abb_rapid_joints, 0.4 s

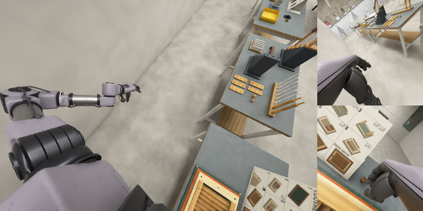R joints -45 44 89 -7 -48 116, 155 -628 95, 1 0 -100, 19 -98 0, 12, tips 15 34 124, 22 61 126, 5 61 125, -11 41 63, -27 38 56. L joints -44 71 121 14 -35 59, 361 437 260, 0 0 -100, -100 0 0, 96, tips 15 12 123, 26 -105 124, 5 -106 125, -16 -106 122, -40 -102 103. Torso joints 743. Base. Camera 204 39 954, 30 27 -92, 67 -74 0
T_ROB_R: MoveAbsJ [-45.4,44.5,89.1,-6.7,-48.4,115.5], vmax, fine, tool0;
T_ROB_R: g_MoveTo 11.6;
T_ROB_R: Set_thumb [15.2,34.4,124.5];
T_ROB_R: Set_index [21.7,61.4,125.6];
T_ROB_R: Set_middle [5.0,60.6,125.5];
T_ROB_R: Set_ring [-11.4,40.5,62.8];
T_ROB_R: Set_little [-27.2,38.0,56.4];
T_ROB_L: MoveAbsJ [-44.3,71.0,121.5,14.5,-35.2,58.9], vmax, fine, tool0;
T_ROB_L: g_MoveTo 96.0;
T_ROB_L: Set_thumb [15.0,12.0,123.1];
T_ROB_L: Set_index [25.9,-105.4,124.4];
T_ROB_L: Set_middle [5.0,-106.2,125.3];
T_ROB_L: Set_ring [-16.1,-106.3,121.7];
T_ROB_L: Set_little [-39.7,-102.0,103.2];
Set_torso [742.8];
Set_base [0.0,0.0,0.0];

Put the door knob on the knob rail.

T_ROB_R: MoveAbsJ [-32.4,42.9,69.3,-1.5,-37.6,104.1], vmax, fine, tool0;
T_ROB_R: g_MoveTo 41.5;
T_ROB_R: Set_thumb [15.1,18.9,124.4];
T_ROB_R: Set_index [23.4,75.7,125.2];
T_ROB_R: Set_middle [5.0,75.4,125.1];
T_ROB_R: Set_ring [-11.5,40.4,64.9];
T_ROB_R: Set_little [-27.3,37.5,59.1];
T_ROB_L: MoveAbsJ [-44.3,70.9,121.5,14.4,-35.2,58.9], vmax, fine, tool0;
